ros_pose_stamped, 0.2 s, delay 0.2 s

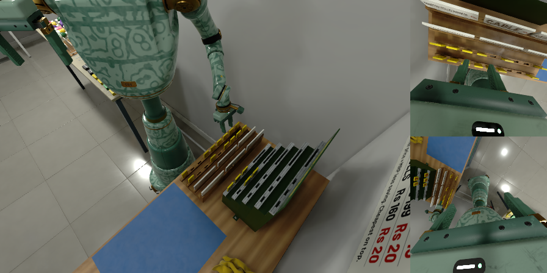R 342 -65 715, 0 0 -100, 0 -100 0, 110. L 140 406 198, 16 18 -97, 74 -67 0, 43. Base. Camera 728 337 959, -57 -4 -82, -3 100 -3
right_pose: {position: {x: 0.3415, y: -0.0648, z: 0.7146}, orientation: {x: -1.000, y: 0.000, z: 0.001, w: 0.000}}
right_gripper: {position: 0.1100}
left_pose: {position: {x: 0.1399, y: 0.4056, z: 0.1977}, orientation: {x: -0.907, y: -0.404, z: -0.110, w: 0.048}}
left_gripper: {position: 0.0427}
base: {forward: 0.0000, left: 0.0000, turn_left: 0.000}

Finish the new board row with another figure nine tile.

right_pose: {position: {x: 0.3419, y: -0.0648, z: 0.7144}, orientation: {x: -1.000, y: 0.000, z: 0.000, w: 0.000}}
left_pose: {position: {x: 0.0903, y: 0.4029, z: 0.1128}, orientation: {x: -0.907, y: -0.404, z: -0.110, w: 0.048}}
base: {forward: 0.0001, left: 0.0000, turn_left: 0.000}
